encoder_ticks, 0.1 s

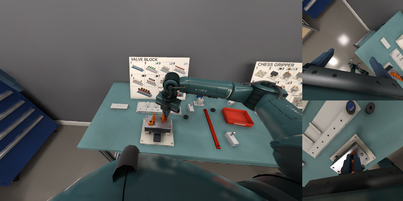R joints 72 41 -81 109 -104 91 -70, 423 -151 960, 0 0 -100, -69 -73 0, 8. L joints -3 118 16 111 -69 81 -133, 403 400 1210, 24 8 -97, 34 -94 0, 110. Torso joints 467. Base. Head -10 45. Camera 109 -14 1397, 70 -12 -71, -17 -98 0
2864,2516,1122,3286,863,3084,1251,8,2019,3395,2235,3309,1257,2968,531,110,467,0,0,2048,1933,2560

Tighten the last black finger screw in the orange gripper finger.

2841,2518,1149,3292,851,3101,1589,0,2019,3395,2235,3309,1257,2968,531,110,467,0,0,2048,1934,2560
